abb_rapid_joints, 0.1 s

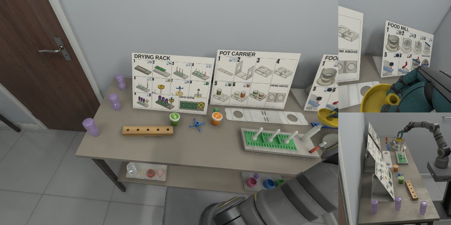R joints 62 34 5 71 31 43 -19, 449 -434 217, 29 24 -92, 67 -75 2, 14, tips 13 26 104, 18 51 105, 3 53 105. Torso joints 531. Base. Head 5 50. Camera 16 164 679, 64 6 -77, 9 -100 0
MoveAbsJ [61.5,33.7,5.4,71.2,31.4,43.0,-19.4], vmax, fine, tool0;
g_MoveTo 14.0;
Set_thumb [13.0,25.5,104.0];
Set_index [18.0,50.9,105.4];
Set_middle [3.4,53.3,104.9];
Set_torso [530.7];
Set_base [0.0,0.0,0.0];
Set_head [5.0,50.0];

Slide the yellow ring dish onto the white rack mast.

MoveAbsJ [61.7,33.8,5.6,71.9,31.7,42.2,-20.0], vmax, fine, tool0;
g_MoveTo 0.2;
Set_thumb [14.1,36.9,101.5];
Set_index [17.4,44.2,103.3];
Set_middle [3.7,48.4,103.0];
Set_head [5.0,50.1];
